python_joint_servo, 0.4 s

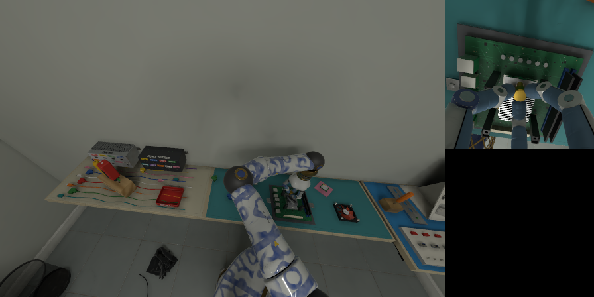R joints -55 82 -87 108 83 84 39, 508 25 56, 0 1 -100, -1 -100 -1, 12, tips 0 -15 145, 13 8 146, -11 6 145. Torso joints 580. Base. Head 25 45. Camera 14 186 754, 64 30 -71, 42 -91 0
arm.servo_j([-0.967, 1.424, -1.512, 1.880, 1.455, 1.473, 0.678])
arm.gripper.move(0.012)
arm.move_thumb(0.000, -0.015, 0.145)
arm.move_index(0.013, 0.008, 0.146)
arm.move_middle(-0.011, 0.006, 0.145)
torso.move(0.580)
base.move(0.000, 0.000, 0.000)
head.move(0.438, 0.787)

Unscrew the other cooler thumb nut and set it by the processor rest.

arm.servo_j([-0.959, 1.383, -1.478, 1.867, 1.418, 1.433, -0.255])
arm.gripper.move(0.000)
arm.move_thumb(0.000, -0.006, 0.141)
arm.move_index(0.002, -0.003, 0.139)
arm.move_middle(0.001, 0.004, 0.140)
